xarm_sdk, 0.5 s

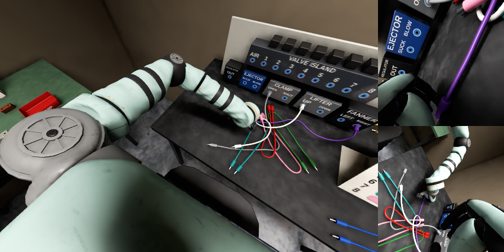R 363 -272 292, 33 -8 -94, 25 97 0, 13, tips 14 22 90, 14 58 91, 5 36 62. L 509 63 -1, 1 35 -94, -99 -11 -5, 3, tips 15 -27 89, 15 -48 91, 5 -37 55. Base. Head 30 56. Camera 99 34 539, 41 28 -87, 50 -87 -5
right.set_servo_cartesian([362.7, -272.0, 291.6, 179.9, 20.2, 165.6])
right.set_gripper_position(137)
right.move_thumb(13.8, 21.5, 90.2)
right.move_index(14.1, 57.8, 91.4)
right.move_middle(5.1, 36.5, 62.4)
left.set_servo_cartesian([509.0, 62.7, -0.7, -176.7, 20.0, -82.7])
left.set_gripper_position(33)
left.move_thumb(15.0, -26.7, 89.4)
left.move_index(15.4, -48.2, 91.2)
left.move_middle(5.4, -36.8, 55.3)
base.move(0.0, 0.0, 0.0)
head.move(29.9, 56.0)

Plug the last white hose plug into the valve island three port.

right.set_servo_cartesian([362.7, -272.1, 291.5, 179.9, 20.2, 165.6])
right.set_gripper_position(135)
right.move_thumb(14.1, 22.0, 89.7)
right.move_index(13.7, 57.7, 91.5)
right.move_middle(5.5, 36.4, 62.0)
left.set_servo_cartesian([512.1, 38.9, 4.7, -176.7, 20.0, -82.7])
left.set_gripper_position(0)
left.move_thumb(15.0, -33.8, 87.4)
left.move_index(16.4, -41.3, 88.1)
left.move_middle(5.4, -37.8, 53.0)
base.move(0.0, 0.3, 0.0)
